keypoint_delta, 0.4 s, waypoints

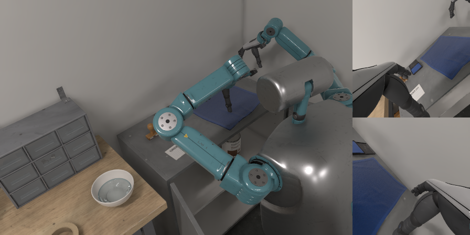R 278 758 1369, 0 100 0, -72 0 69, 96, tips 15 -12 123, 21 106 124, 4 106 125. L 79 692 958, 0 100 0, 63 0 -78, 96, tips 15 12 123, 21 -106 124, 4 -106 125. Camera 1735, -7 61 79, 99 12 0

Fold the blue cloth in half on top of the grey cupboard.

R496506501497500504504500497t500509501i500491501m500491500 L499510515497500503503501495t500492501i500508501m500509500
